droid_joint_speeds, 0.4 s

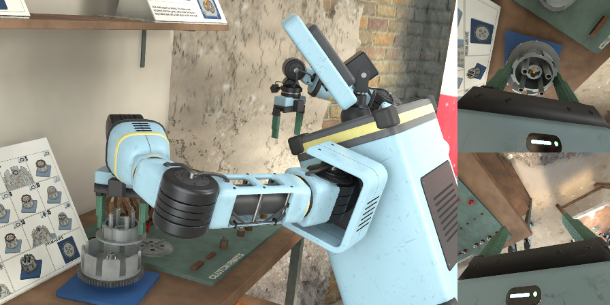R joints 142 63 -93 97 -76 107 -135, 480 -386 223, 0 0 -100, -16 -99 0, 110. L joints 129 75 -91 108 -83 99 -35, 445 422 129, 0 0 -100, -93 -36 0, 81. Torso joints 408. Base. Camera -372 1327 602, 51 -83 -24, -83 -54 9

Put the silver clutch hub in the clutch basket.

[0.00, 0.00, 0.00, 0.00, 0.00, 0.00, 0.00, 0.00, -0.04, 0.13, 0.02, -0.09, -0.05, 0.01, -0.23, 0.35, 0.000, 0.000, 0.000, 0.000]
